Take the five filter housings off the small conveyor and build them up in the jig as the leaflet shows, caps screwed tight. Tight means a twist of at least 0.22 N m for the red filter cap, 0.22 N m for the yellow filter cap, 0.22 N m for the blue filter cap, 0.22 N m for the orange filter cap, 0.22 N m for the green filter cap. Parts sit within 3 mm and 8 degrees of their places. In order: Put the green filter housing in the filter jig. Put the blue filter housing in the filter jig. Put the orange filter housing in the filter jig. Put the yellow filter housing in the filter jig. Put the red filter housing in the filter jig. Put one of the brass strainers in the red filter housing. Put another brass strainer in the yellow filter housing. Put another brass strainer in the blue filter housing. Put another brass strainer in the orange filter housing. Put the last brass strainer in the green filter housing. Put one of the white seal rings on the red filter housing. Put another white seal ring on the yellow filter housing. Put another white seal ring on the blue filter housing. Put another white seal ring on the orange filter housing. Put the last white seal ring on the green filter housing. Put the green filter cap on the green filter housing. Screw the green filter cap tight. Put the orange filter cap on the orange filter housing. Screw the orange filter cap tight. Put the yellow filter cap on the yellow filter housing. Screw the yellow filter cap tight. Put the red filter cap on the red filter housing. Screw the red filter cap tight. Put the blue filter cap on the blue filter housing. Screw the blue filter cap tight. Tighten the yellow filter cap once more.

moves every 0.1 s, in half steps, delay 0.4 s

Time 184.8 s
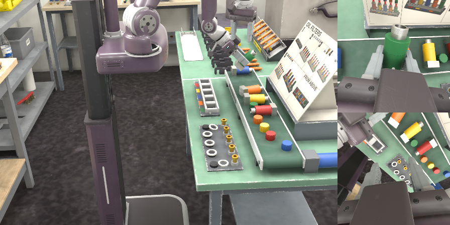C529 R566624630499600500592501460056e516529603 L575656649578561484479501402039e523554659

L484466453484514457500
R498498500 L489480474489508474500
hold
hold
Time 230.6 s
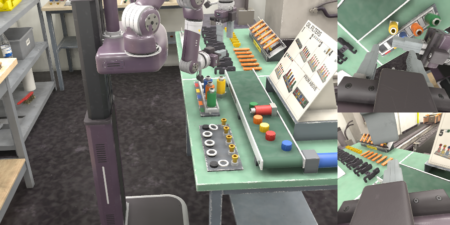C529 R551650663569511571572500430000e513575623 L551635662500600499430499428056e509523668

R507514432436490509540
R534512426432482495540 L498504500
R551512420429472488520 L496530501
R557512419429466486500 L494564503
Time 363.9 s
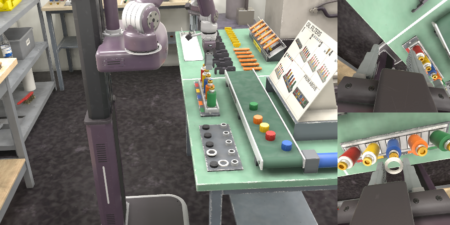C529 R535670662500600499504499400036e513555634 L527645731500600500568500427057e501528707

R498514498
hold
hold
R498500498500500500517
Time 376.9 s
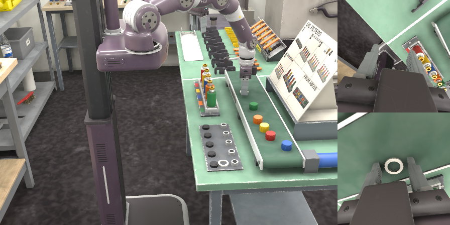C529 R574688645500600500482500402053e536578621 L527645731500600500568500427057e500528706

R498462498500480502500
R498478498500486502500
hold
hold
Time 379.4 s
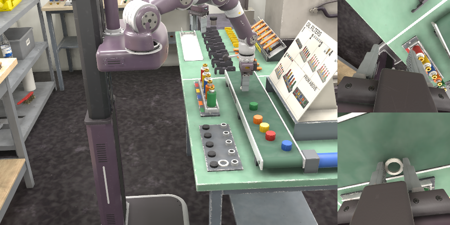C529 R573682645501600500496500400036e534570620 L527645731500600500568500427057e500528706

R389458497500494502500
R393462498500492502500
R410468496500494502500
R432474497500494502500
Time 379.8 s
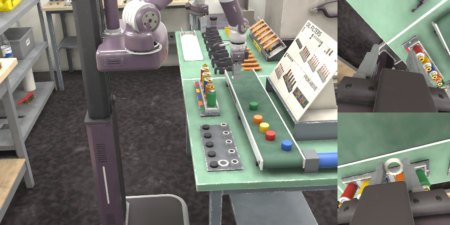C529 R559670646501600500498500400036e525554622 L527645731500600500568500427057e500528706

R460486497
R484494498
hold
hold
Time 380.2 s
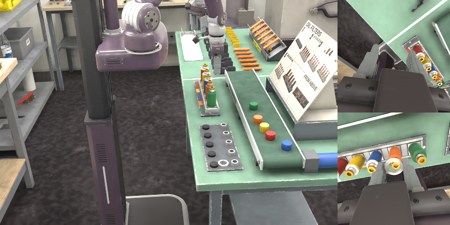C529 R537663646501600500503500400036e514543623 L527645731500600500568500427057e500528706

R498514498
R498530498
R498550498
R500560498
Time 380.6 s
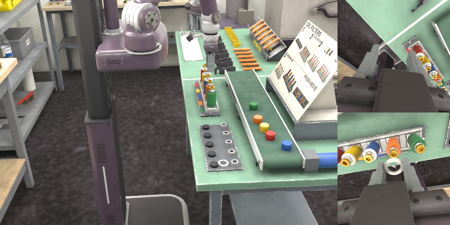C529 R536662646500600500504500400036e514542623 L527645731500600500568500427057e500528706

R498558498
R498546498e518538519 Le498500500
R498534498
R498526498
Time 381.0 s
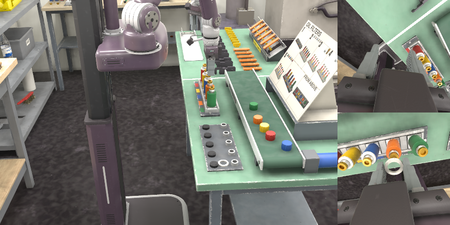C529 R536672646500600500504500400036e517550626 L527645731500600500568500427057e500528706

R498514498
hold
hold
R498498498500500500517
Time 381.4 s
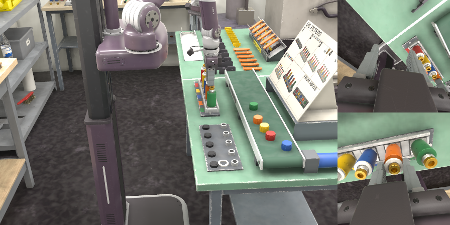C529 R536680646500600500504500400036e520557629 L527645731500600500568500427057e500528706

hold
hold
hold
R496494497
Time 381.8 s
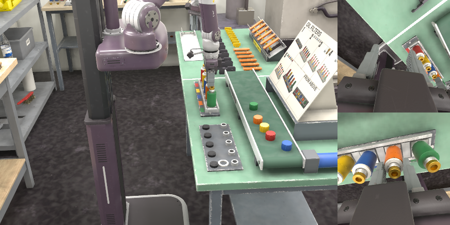C529 R536681646500600500504500400044e520558629 L527645731500600500568500427057e500528706

R498474498
R499452496
R498438484500498500500
R499436464500496500500
R499456431500492502500
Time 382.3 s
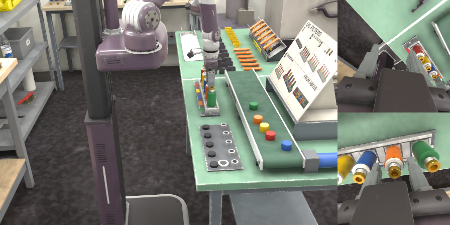C529 R536680646500600500504500400053e519556629 L527645731500600500568500427057e500528706

R500482399500490502500
R500502379500492500500
R502510369500494500500
R500518369
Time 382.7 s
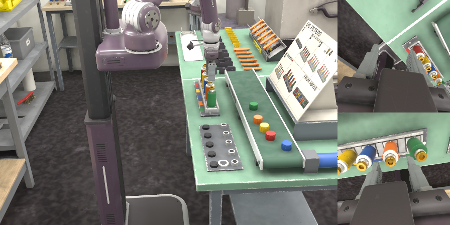C529 R536667638500600500507500400053e518545622 L527645731500600500568500427057e500528706

R498524368
R497530370e533526404 Le500500498
R499534373500504500500e530532395
R503534373500506500500e523534388 Le503500505
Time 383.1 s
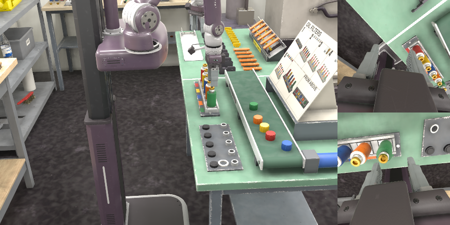C529 R537669616500600501512501401053e525543606 L527645731500600500568500427057e500528706

R505534372498506500500e518534383
R501536373498508500500e514538383
R499538375
R501538375498504498500
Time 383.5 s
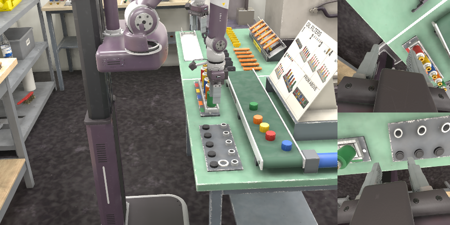C529 R537676589500600501510501401053e532550584 L527645731500600500568500427057e500528706

R501538375
R501538375
R502536379500498500500
R502530397500496500500e469538431 Le502500500
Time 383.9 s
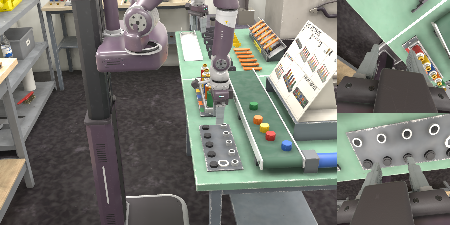C529 R538683561500600501506501400053e533557559 L527645731500600500568500427057e500528707

R503522422500494498500
R500510454498496498500
hold
hold
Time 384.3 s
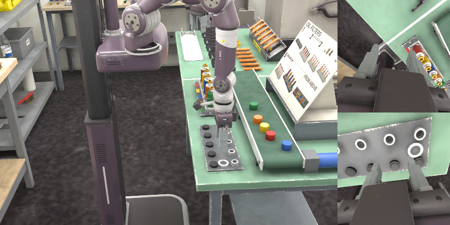C529 R538691536499600501507501400053e528566540 L527645731500600500568500427057e500528707

hold
R498500500
hold
R498512500
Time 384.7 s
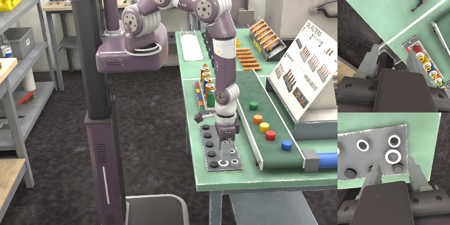C529 R538693527500600500509500400053e526568536 L527645731500600500568500427057e501528707

R500534502
R500548502
R500544500
R498530500
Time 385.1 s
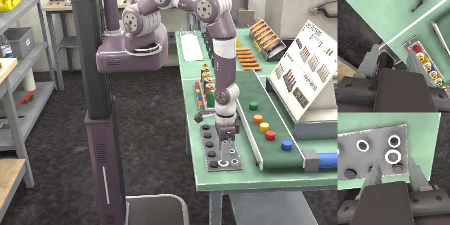C529 R538693527500600500509500400053e526569536 L527645731500600500568500427057e501528707

hold
hold
R498502500500500500460
R498500500500500500460
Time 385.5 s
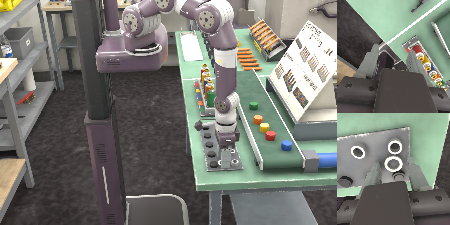C529 R538703528500600500509500400053e528577535 L527645731500600500568500427057e501528707

R498502502500500500460
hold
R498490502
R498472502
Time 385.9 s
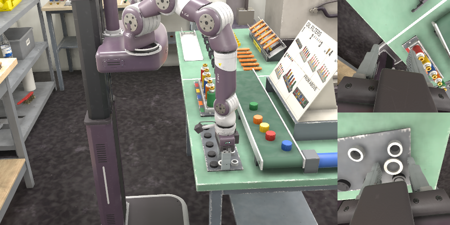C529 R538703527500600500509500400036e528578535 L527645731500600500568500427057e501528707

R500452500
R498436500
R496432499
R498442500
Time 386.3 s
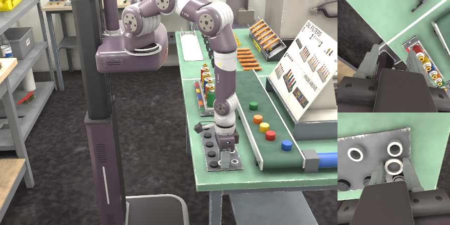C529 R538702528500600500509500400036e527575536 L527645731500600500568500427057e501528707

R498462500
R500482500
hold
hold
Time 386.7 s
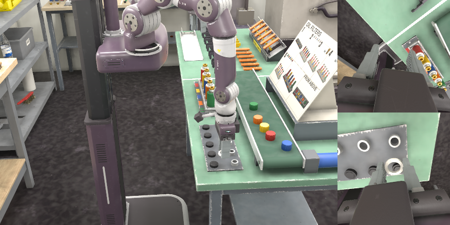C529 R538689528501600499509499400036e525563537 L527645731500600500568500427057e500528707

hold
R497492526500502500500
R494484556500506500500
R495476584500508500500
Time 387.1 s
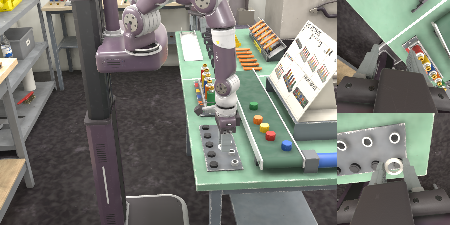C529 R538686528500600500509500400036e524561538 L527645731500600500568500427057e501528707

R496472604500506500500e510472578 Le502500500
R494472616e497472596 Le504500501
R494472618502502502500e486474603 Le504500501
R494470618502500502500e480476602 Le504500501
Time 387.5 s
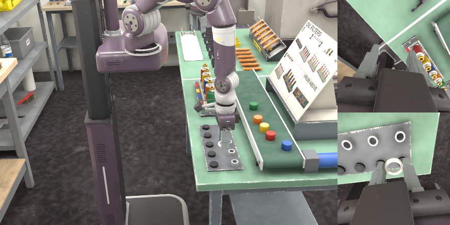C529 R538684535500600499506499400036e526558545 L527645731500600500568500427057e501528707

R494470616e484472601
R496470617500496500500e485474597
R496470617500494500500
R496472617
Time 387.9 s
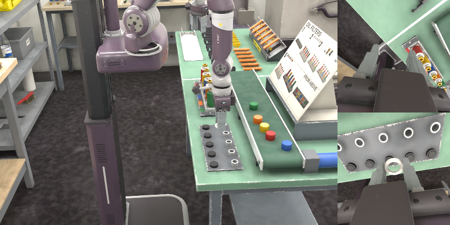C529 R538678560500600500504500400036e525552566 L527645731500600500568500427057e501528707

R494472618502496500500
R494472618
R496472619
R496472617504502501500
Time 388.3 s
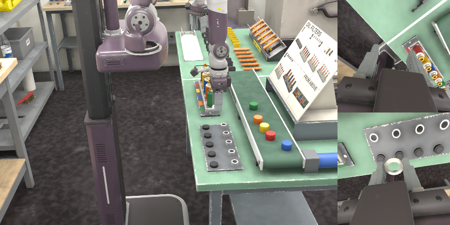C529 R537672585500600499507499400036e521546586 L527645731500600500568500427057e501528707

R497472611504504501500
R497476594504506501500
R496482572502506502500
R497490540
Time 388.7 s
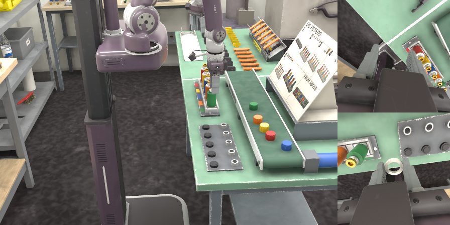C529 R537667610501600499508498400036e515543603 L527645731500600500568500427057e501528707

hold
hold
hold
R498512498
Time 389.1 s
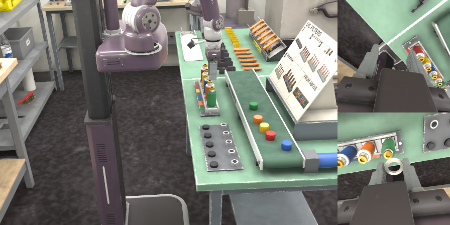C529 R536662629500600499504499400036e512542611 L527645731500600500568500427057e501527707

R500530498
R500550498
R498560498
R498556498
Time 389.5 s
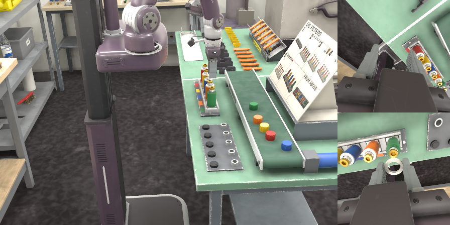C529 R536662629500600500504500400036e513543611 L527645731500600500568500427057e501527707

R498546498
R496536497
R498526498
R498514498
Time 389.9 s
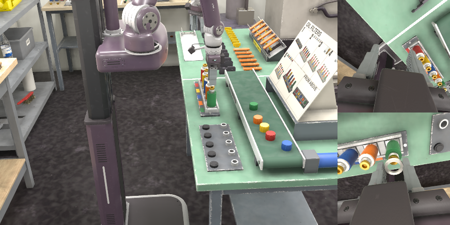C529 R537674629499600499504499400036e517552614 L527645731500600500568500427057e501527707

hold
hold
R498498498500500500517
hold
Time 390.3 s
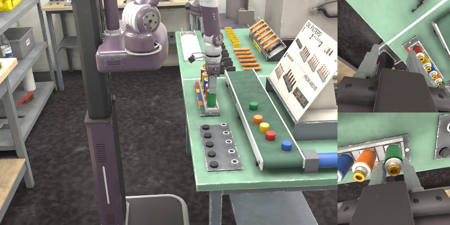C529 R536681629500600500504500400036e519558616 L527645731500600500568500427057e501527707

hold
hold
R498494498
R498474498
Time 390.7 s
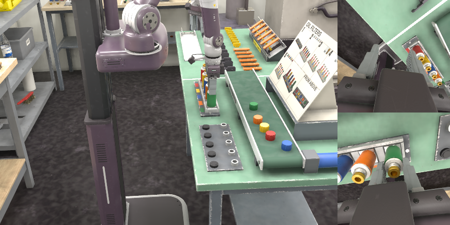C529 R536681629500600500504500400053e519558616 L527645731500600500568500427057e501528707

R500450498500498498496
R511438491500492500500
R527440481500482500500
R553464467500464500500
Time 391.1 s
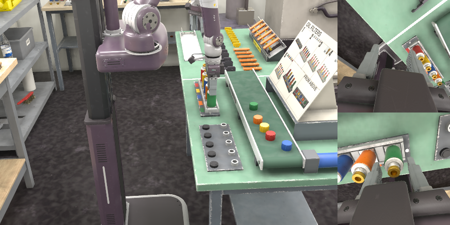C529 R537679629500600500504500400053e518556615 L527645731500600500568500427057e501528707

R577492454500446502500
R594516446500434502500
R601528443500426500500
R603532441500422498500
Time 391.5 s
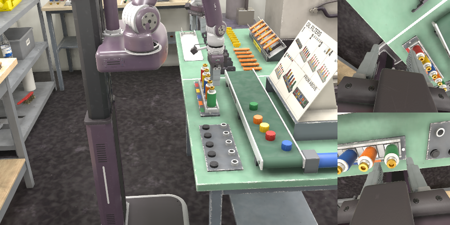C529 R543668625501600500518500402049e518547609 L527645731500600500568500427057e501528707

R597532442500424498500
R582528449500434498500
R562522460500446498500
R535512477500470498500
